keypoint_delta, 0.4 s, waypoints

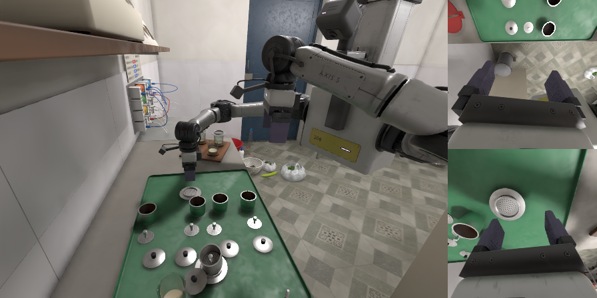R -126 442 704, 0 100 0, -16 0 99, 76. L 130 176 489, 0 100 0, 4 0 100, 94. Base. Camera 1329, 1 43 90, 100 -2 0

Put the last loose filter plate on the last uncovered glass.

R503532466500499500500500500 L500500500 B500500500
